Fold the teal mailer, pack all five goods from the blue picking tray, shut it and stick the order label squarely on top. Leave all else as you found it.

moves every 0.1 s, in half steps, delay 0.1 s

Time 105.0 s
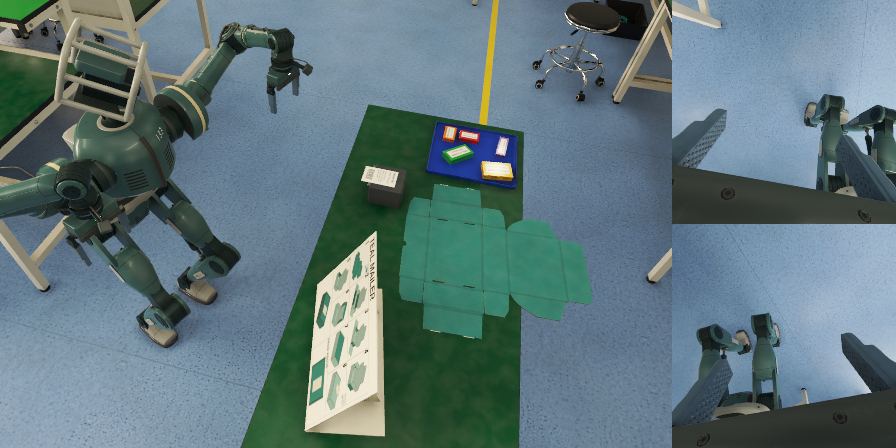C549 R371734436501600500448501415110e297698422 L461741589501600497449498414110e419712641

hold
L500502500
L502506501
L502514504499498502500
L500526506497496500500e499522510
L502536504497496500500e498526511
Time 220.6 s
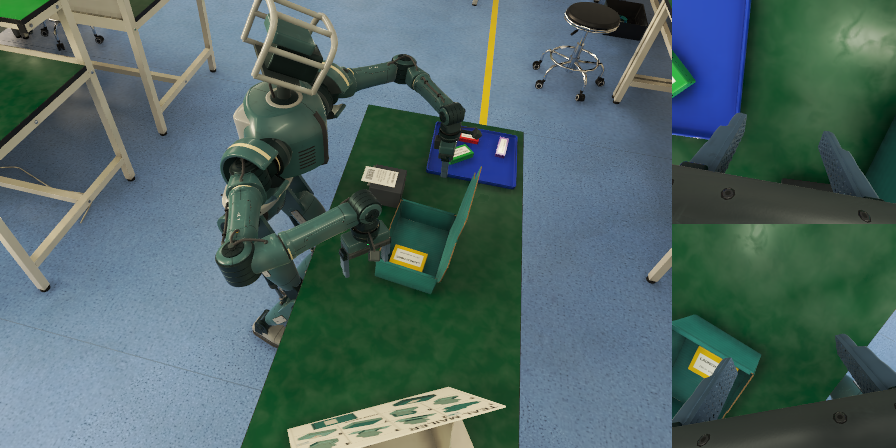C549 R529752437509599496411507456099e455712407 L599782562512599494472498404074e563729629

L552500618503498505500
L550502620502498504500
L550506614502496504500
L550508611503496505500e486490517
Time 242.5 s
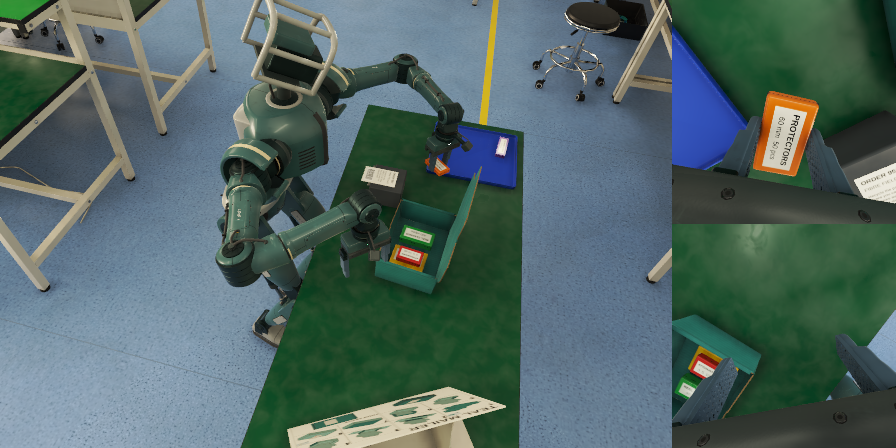C549 R529752437509599496411507456099e455712407 L590780558500600497418499443045e565728628

L451504373500458500500
L451506373500458500500e533502388
L454506376498460499500
L458502377497460500500
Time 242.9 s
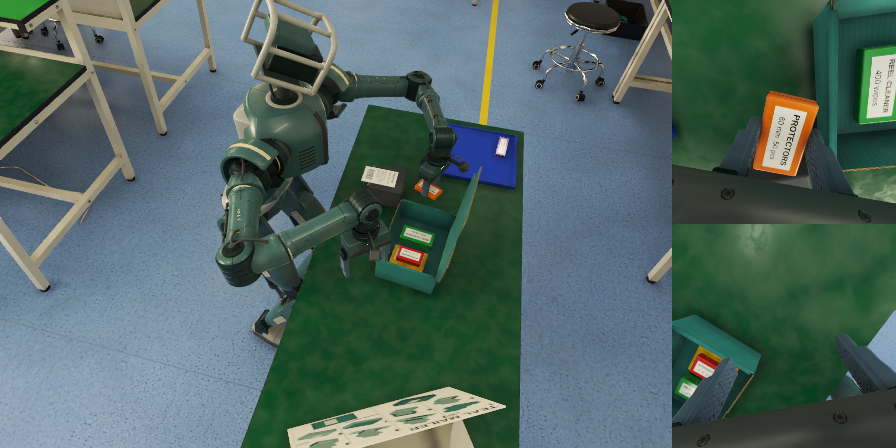C549 R529752437509599496411507456099e455712407 L579781529501600498440499420045e574730605

L463500384497460500500
L467500400498466499500
L473500424500476500500
L486500459500486500500
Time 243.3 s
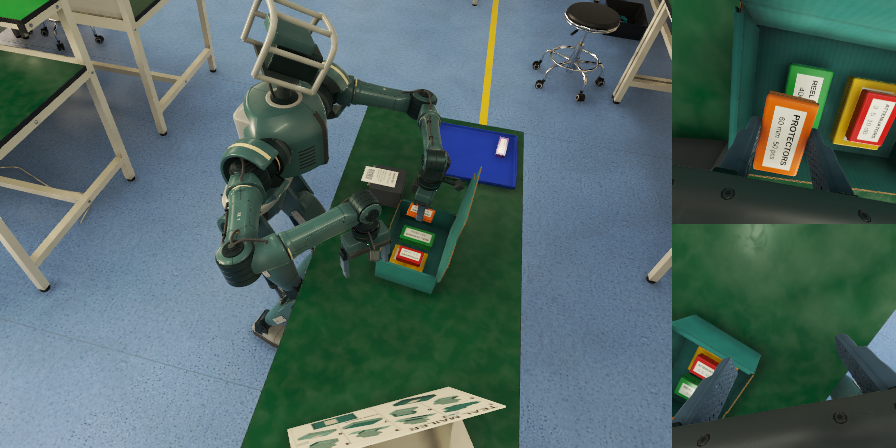C549 R529752437509599496411507456099e455712407 L570781504502600498463499407045e575731580

hold
hold
hold
L501528496
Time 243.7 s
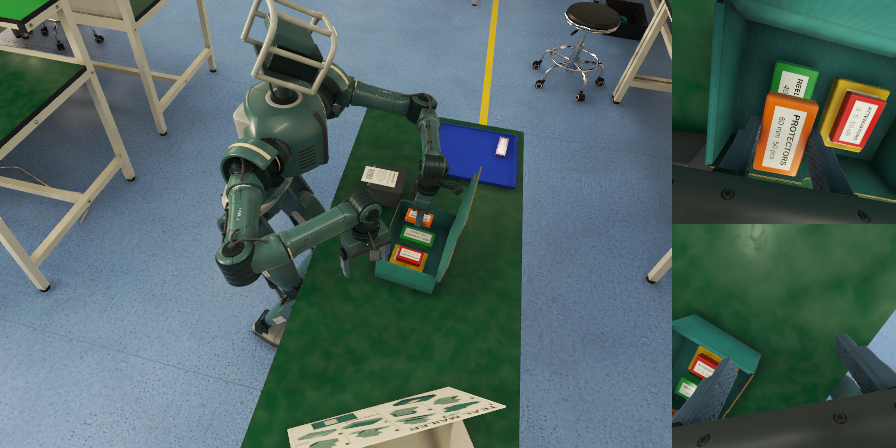C549 R529752437509599496411507456099e455712407 L569781500502600498467499406045e574731575

L502558491
L502566494
L501556498497500500500e497520500
L501544498
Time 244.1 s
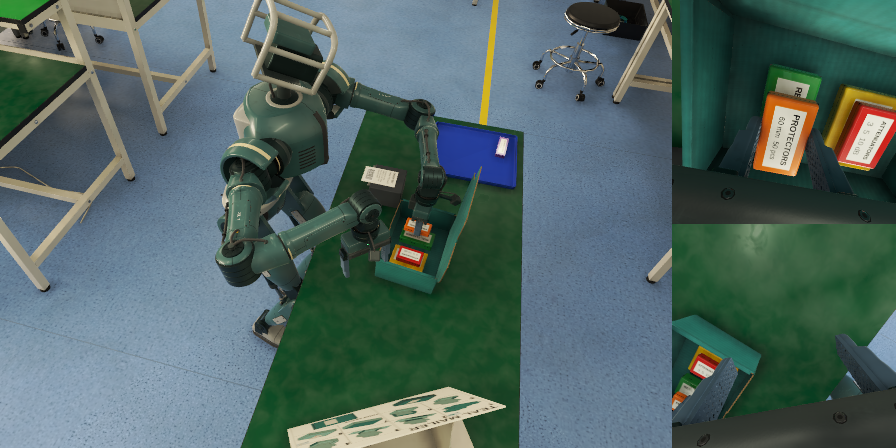C549 R529752437509599496411507456099e455712407 L569792499501600498467499406045e573736574

L501530498500500500514
L498516499500502500510
hold
L500500500
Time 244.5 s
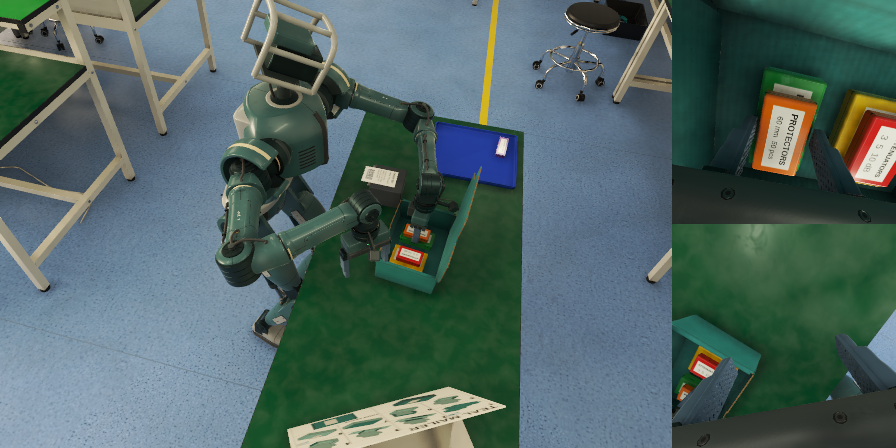C549 R529752437509599496411507456099e455712407 L569798499501600497466498406055e573738574

hold
L501498498
L501492498
L500468500
L500444500
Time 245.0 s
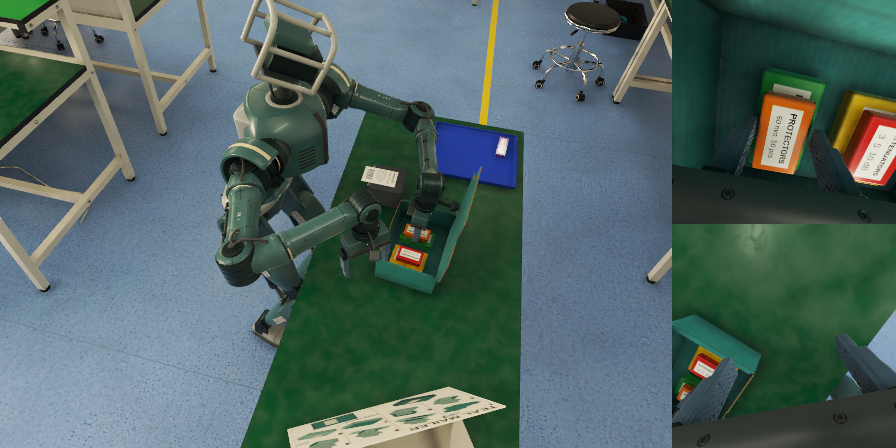C549 R529752437509599496411507456099e455712407 L570797499501600497466498406055e573738574

L503430503
L507428514500502500500
L525448551501510498500
L544472587503518497503
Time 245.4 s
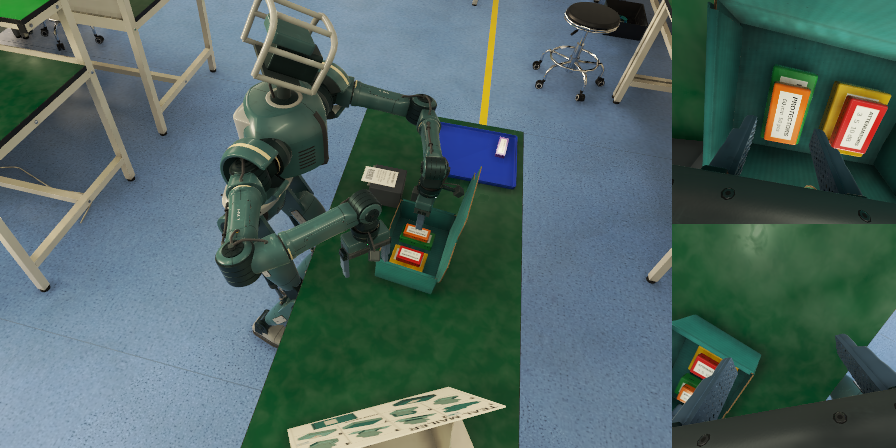C549 R529752437509599496411507456099e455712407 L571782501502600497464498407055e574732575

L560490612503524497500e506484600
L565498621504526498496
L565502624505526497500
L563504626504526495500
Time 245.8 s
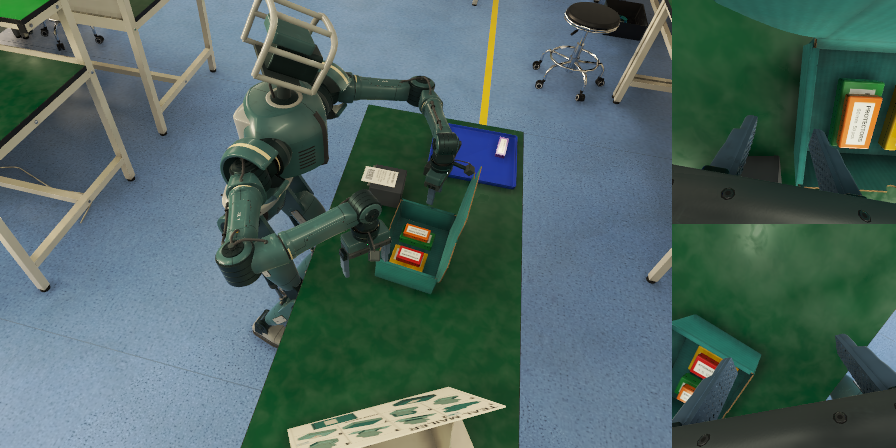C549 R529752437509599496411507456099e455712407 L584780527504600499448501414054e575729596

L565500624503526497500
L564496619503526497500e471486586
L563496617504526495500e468486578
L562498622504526495500e464492572
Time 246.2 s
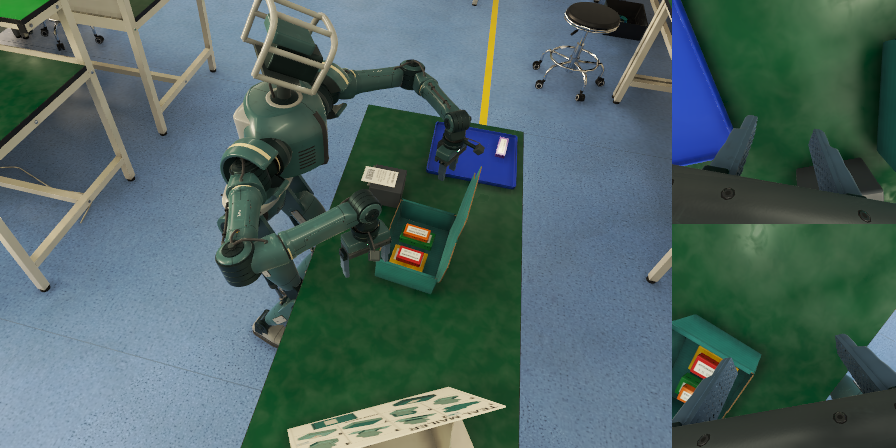C549 R529752437509599496411507456099e455712407 L598779555507600499432504426054e569727618

L559502622504526495500e462494565
L558502623504526495500e462492560
L556500622504526495500e464492551
L557498620504526495500e466496542
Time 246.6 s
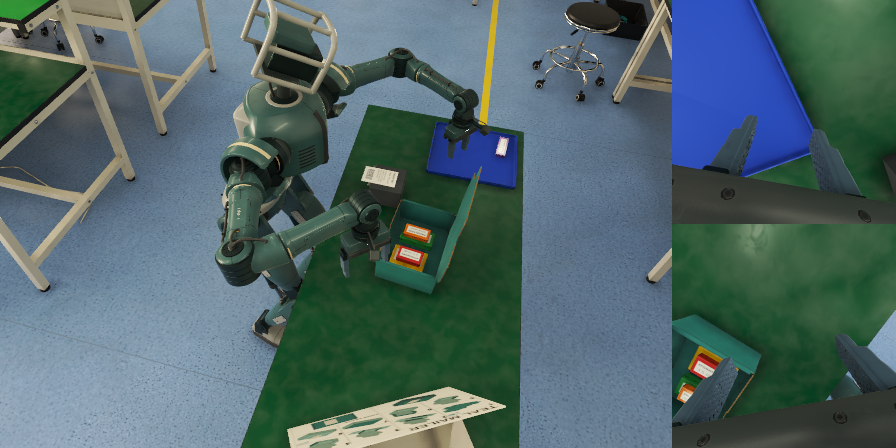C549 R529752437509599496411507456099e455711407 L612780583509600500419508441054e561726633

L559498619504526495500e477494530
L557502618504526498500e482492521
L559502619503526497500
L559504619504526495500
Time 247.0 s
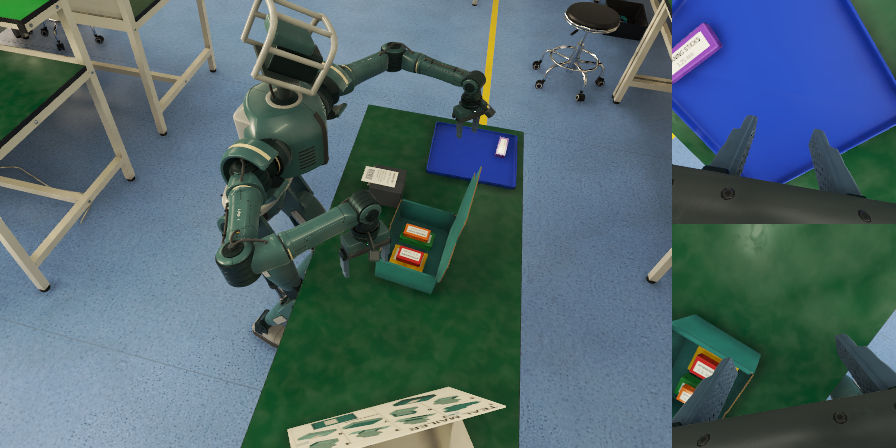C549 R529752437509599496411507456099e455712407 L625780610511599500410510459054e555724641

L559508619504526495500
L557510612504526495500
L548508591504522495500
L536504565504516495500
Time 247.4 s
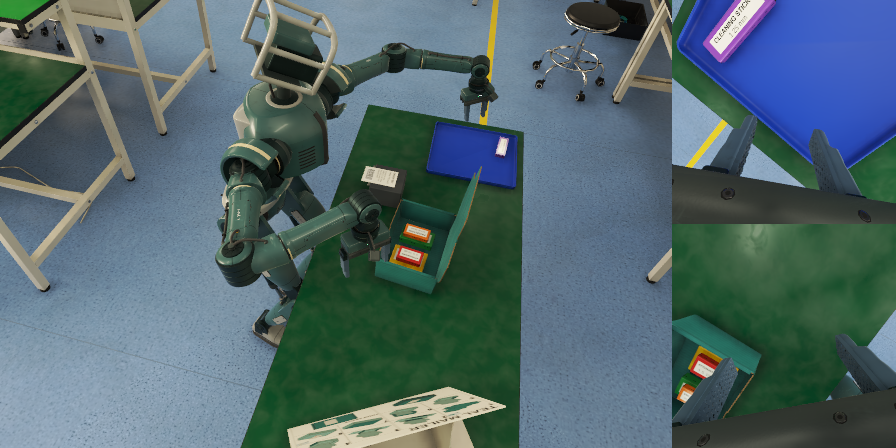C549 R529752437509599496411507456099e455712407 L638781636514599500404514477054e556725640

L521502534503508497500
hold
hold
L501500498
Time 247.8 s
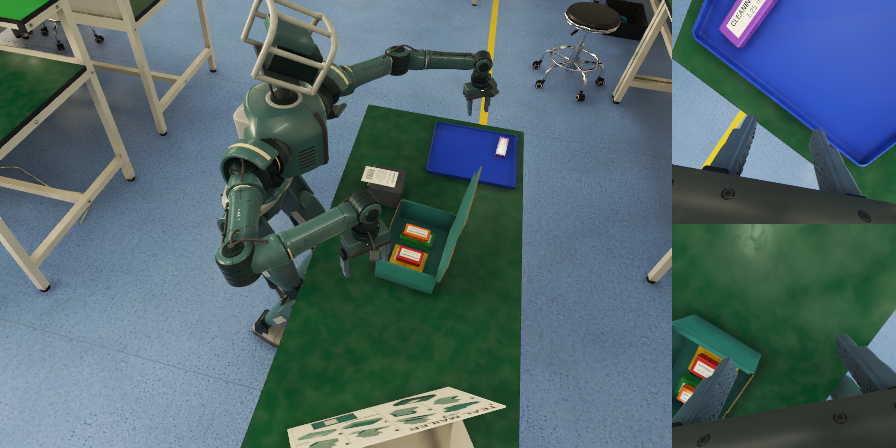C549 R529752437509599496411507456099e455712407 L642782642516599500403515482054e558725636

hold
hold
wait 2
L501500498
L503500497
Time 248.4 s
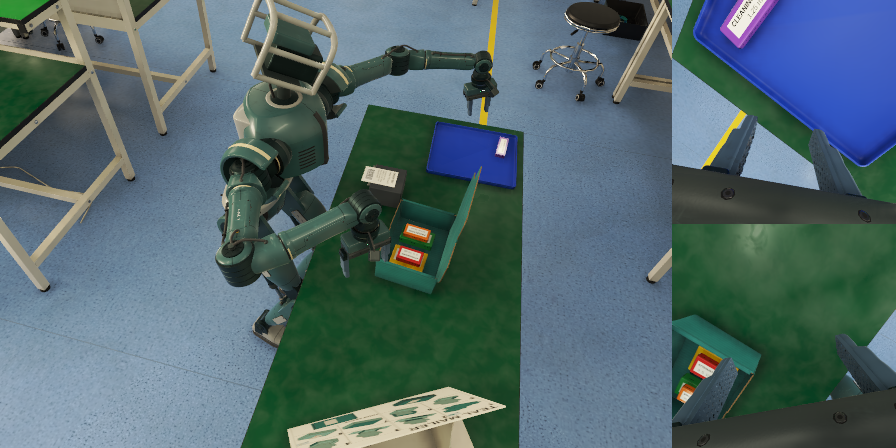C549 R529752437509599496411507456099e455712407 L642782642516599500403516482054e559725636

hold
hold
hold
B499501498
B496506492
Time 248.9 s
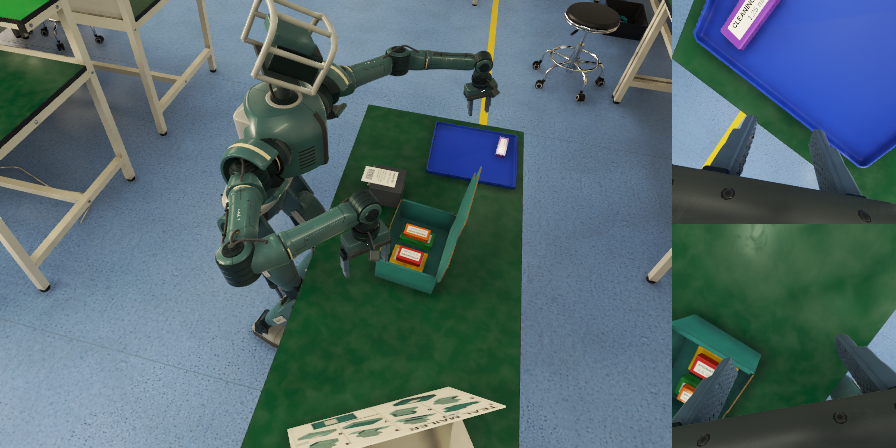C549 R529752437509599496411507456099e455712407 L642782642516599500403516482054e559726636

B492514484
B488521477
B484526471
B482531465
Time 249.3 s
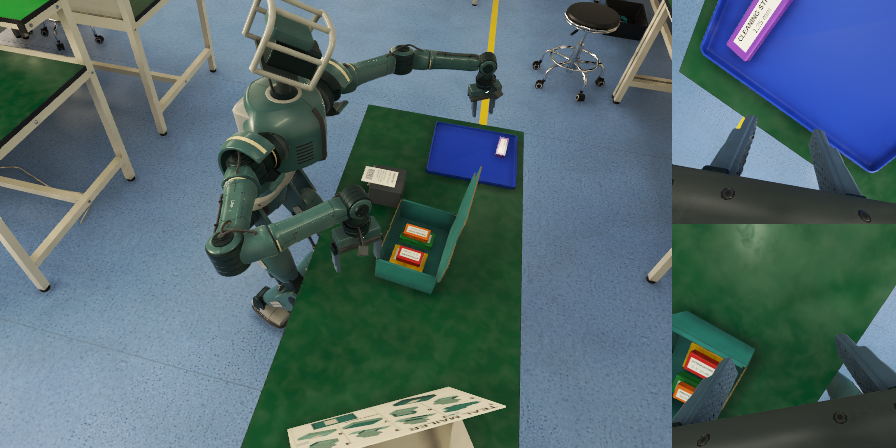C549 R523752441509599496408507461099e449712413 L647782640516599499402516487054e562726638

B481533462
B481534461
B481533463
B482530466
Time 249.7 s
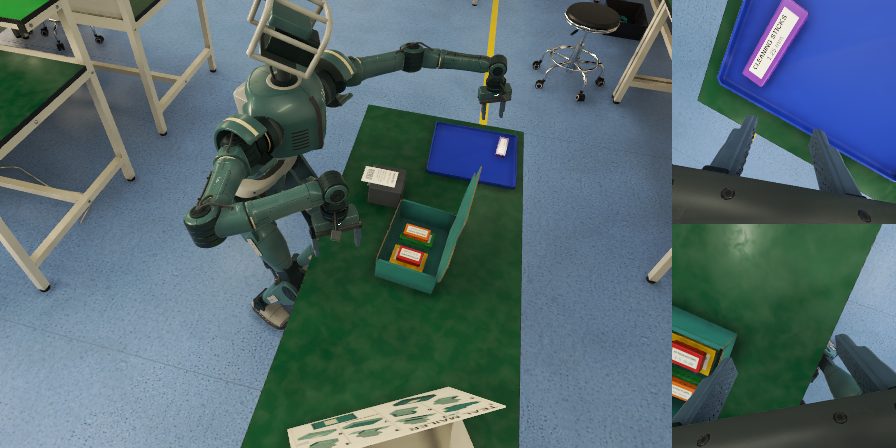C549 R509752452509599495404507472099e433712432 L656782635516599498401515499054e571726642

B485525471
B489520477
B492513484
B496506492
